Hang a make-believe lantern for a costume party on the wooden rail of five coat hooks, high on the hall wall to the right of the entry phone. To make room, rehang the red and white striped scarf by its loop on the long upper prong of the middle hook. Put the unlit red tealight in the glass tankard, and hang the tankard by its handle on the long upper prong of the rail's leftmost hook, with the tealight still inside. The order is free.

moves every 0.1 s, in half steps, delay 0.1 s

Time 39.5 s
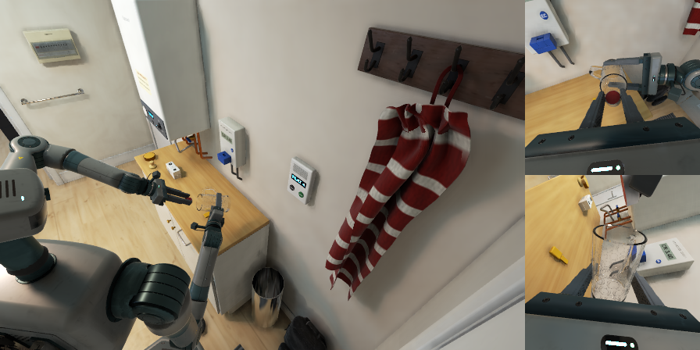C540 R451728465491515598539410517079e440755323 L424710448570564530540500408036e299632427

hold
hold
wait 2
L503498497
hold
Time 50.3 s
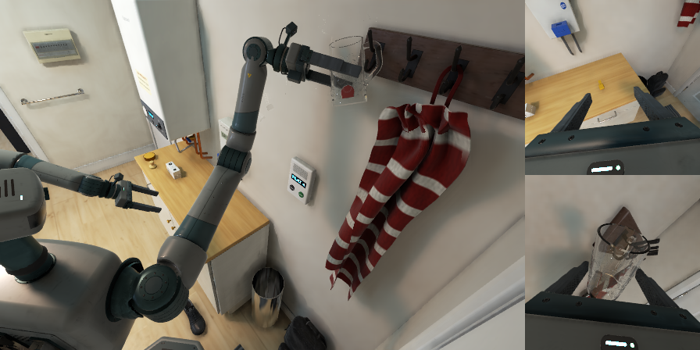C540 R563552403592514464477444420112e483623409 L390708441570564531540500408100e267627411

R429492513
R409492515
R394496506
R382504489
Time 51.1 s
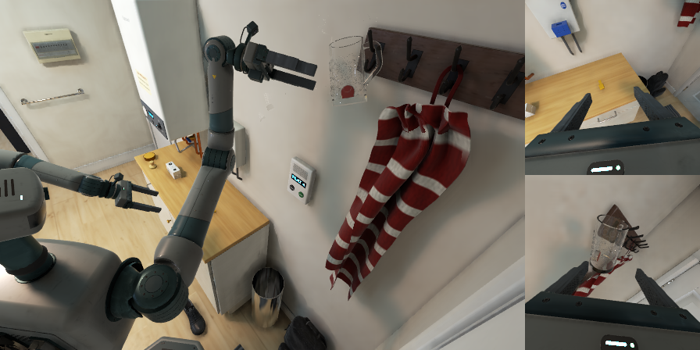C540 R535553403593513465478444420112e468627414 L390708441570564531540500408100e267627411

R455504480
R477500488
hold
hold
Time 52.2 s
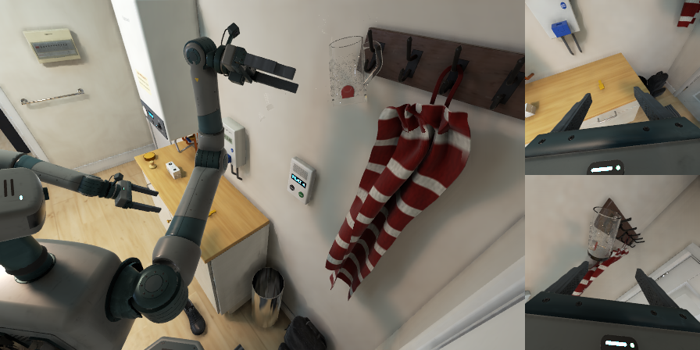C540 R525554401592514464477444420112e462628415 L390708441570564531540500408100e267627411

hold
hold
hold
hold
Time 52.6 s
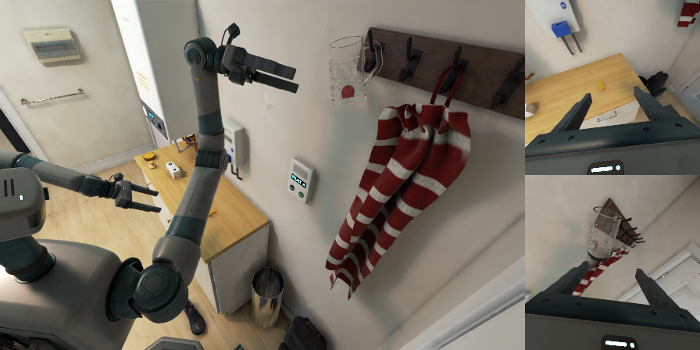C540 R525554401592514464477444420112e462628415 L390708441570564531540500408100e267627411

hold
hold
hold
hold
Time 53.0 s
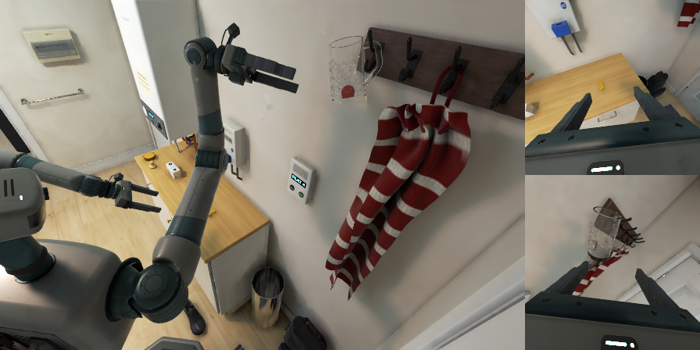C540 R525554401592514464477444420112e462628415 L390708441570564531540500408100e267627411

done
